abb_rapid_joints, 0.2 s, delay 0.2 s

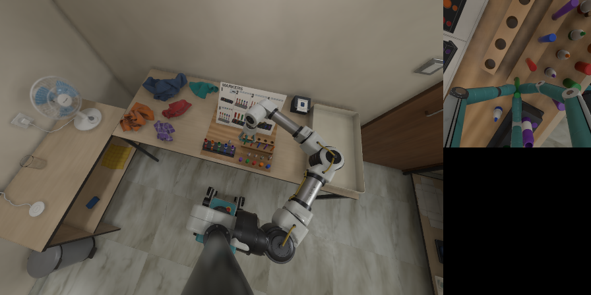R joints 98 27 -91 90 -88 90 61, 541 -22 106, 0 0 -100, -100 -3 0, 6, tips 0 -9 198, 8 4 198, -9 5 198. Torso joints 280. Base. Camera 115 11 999, 34 11 -93, 29 -96 0
MoveAbsJ [97.8,27.5,-91.5,90.5,-88.4,89.7,61.0], vmax, fine, tool0;
g_MoveTo 6.5;
Set_thumb [0.0,-9.0,198.2];
Set_index [8.1,4.3,198.1];
Set_middle [-9.4,5.0,198.3];
Set_torso [280.0];
Set_base [0.0,0.0,0.0];

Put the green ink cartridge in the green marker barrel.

MoveAbsJ [98.3,27.6,-91.1,90.6,-87.9,90.3,61.1], vmax, fine, tool0;
g_MoveTo 42.7;
Set_thumb [0.0,20.0,185.2];
Set_index [-27.9,-15.7,178.1];
Set_middle [27.8,-16.1,177.2];
Set_base [0.0,0.1,0.0];
